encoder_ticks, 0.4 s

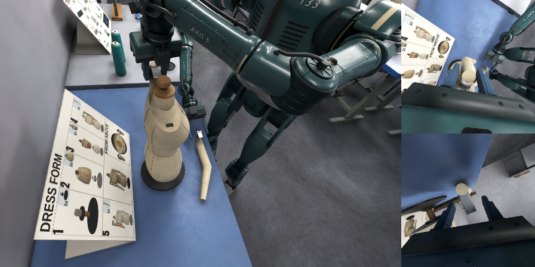R joints 7 43 -65 97 -36 15 -110, 300 -36 59, 30 89 -35, -90 39 21, 62. L joints 88 1 -79 74 93 -89 -29, 457 -108 370, -6 -22 -97, -98 20 2, 40. Torso joints 471. Base. Camera 691 291 704, -48 -39 -78, -76 63 16
2131,2539,1308,3146,1638,2223,794,62,3054,2057,1149,2884,3102,1038,1722,40,471,0,0,2048

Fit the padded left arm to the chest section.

2131,2539,1308,3146,1638,2223,794,62,3048,2066,1148,2891,3099,1041,1718,30,471,0,0,2048
